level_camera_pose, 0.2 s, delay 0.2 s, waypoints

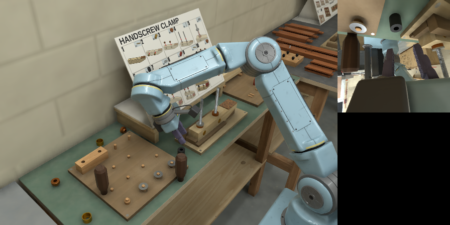R 41 589 710, 50 86 -5, 11 0 99, 35. Base. Camera 665, 0 57 82, 100 0 0
R510647427550586495511500599035 B500500500

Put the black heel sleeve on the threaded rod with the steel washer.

R509655426550587505493499600035
